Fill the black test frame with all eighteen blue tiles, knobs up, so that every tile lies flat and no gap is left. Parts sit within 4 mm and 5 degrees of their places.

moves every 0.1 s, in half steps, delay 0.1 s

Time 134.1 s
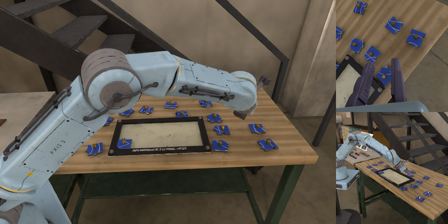C534 R567608402544573553574505433030e473546345

R538536487496516501500
R532534489496514499500e519528513
R528528490496510499500
R523522492496510499500
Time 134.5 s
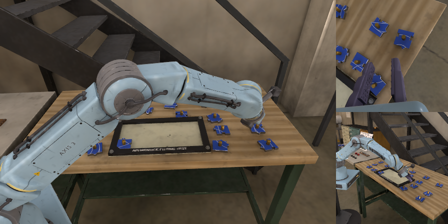C534 R574614400548574546567503426030e476551348

R519522494496508499500
R515518495497506499500
R513514495498506501500
R508508499
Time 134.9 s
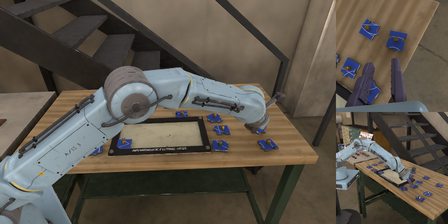C534 R578619398551576541563501422030e478556351

R504506501499502498500
R503504497
hold
hold
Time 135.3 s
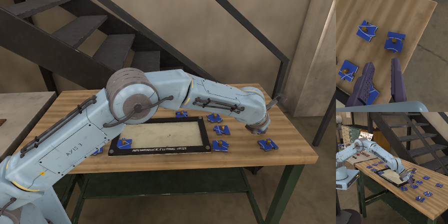C534 R579620398552575541562500421030e479557352

R507500502
R516506503
R532538508
R546570510501502502500
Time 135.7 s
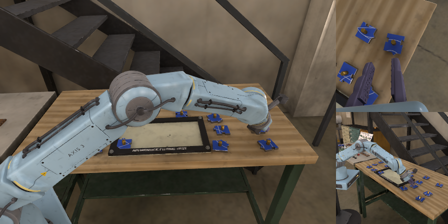C534 R582623399552575541562500421030e482562353

R539588508
R523580505
R511546501
hold
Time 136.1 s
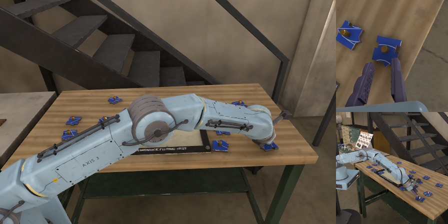C534 R588639401551576540561501421030e488577355

hold
hold
R506510511
R513518519
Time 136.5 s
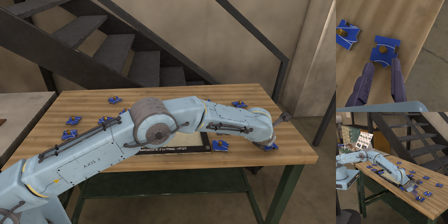C534 R589639402552575541561500421030e488578355

R518524521
R519520519
R514518516
R507512515500500500470
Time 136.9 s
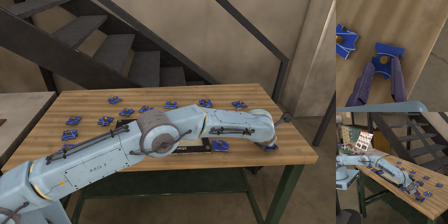C534 R592644406551576540561500421030e490590358

R503504508
hold
hold
hold
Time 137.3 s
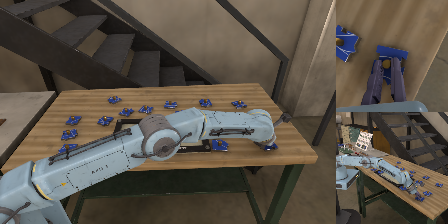C534 R592644407551576540561500421013e490592359

hold
hold
R501488497
R499474498500498500500
R490454501499494498500
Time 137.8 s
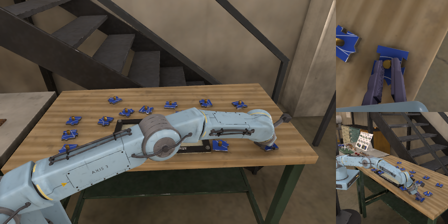C534 R592644407551576540561500421013e490592359

R477444506500486500500
R452448508500470500500
R425462511500454500500
R401478519500442500500
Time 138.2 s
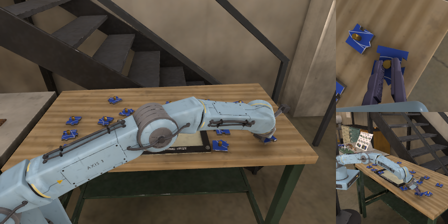C534 R587634407546576546571500429013e488579356

R385490522500432500500e493436435
R377496523502426499500
R376494519502424499500
R376496521500424500500
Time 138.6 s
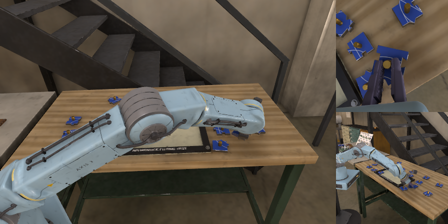C534 R560631412516575564597499477013e485563341

R374498522501424502500
R376500519501426502500
R374500520500426500500
R373498518500426500500
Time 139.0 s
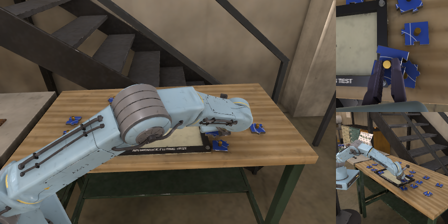C534 R533631416479575562595500532013e484559339

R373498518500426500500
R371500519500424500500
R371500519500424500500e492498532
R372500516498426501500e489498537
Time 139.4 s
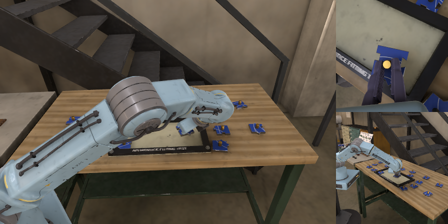C534 R509631419453576545569499573013e482557343

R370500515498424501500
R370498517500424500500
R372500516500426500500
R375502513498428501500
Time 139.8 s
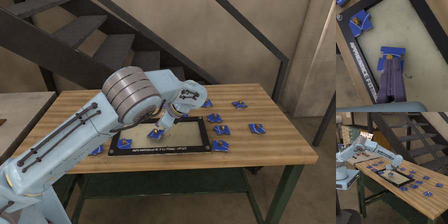C534 R478631422435576509512499599000e476555355

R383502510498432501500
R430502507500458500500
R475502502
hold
